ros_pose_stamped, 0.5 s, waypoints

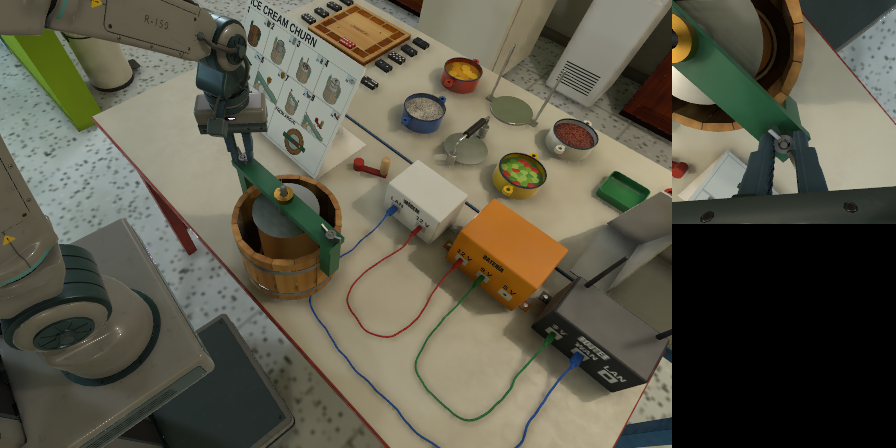R 406 116 245, 0 -1 -100, -84 54 0, 16. Base. Camera 220 -376 786, 36 41 -84, 79 -61 4
pose: {position: {x: 0.4057, y: 0.1157, z: 0.2452}, orientation: {x: 0.479, y: -0.878, z: 0.004, w: 0.003}}
gripper: {position: 0.0160}
base: {forward: 0.0000, left: 0.0000, turn_left: 0.000}

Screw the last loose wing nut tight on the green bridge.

pose: {position: {x: 0.4051, y: 0.1149, z: 0.2449}, orientation: {x: 0.479, y: -0.878, z: 0.005, w: 0.003}}
gripper: {position: 0.0649}
base: {forward: -0.0008, left: 0.0000, turn_left: 0.000}
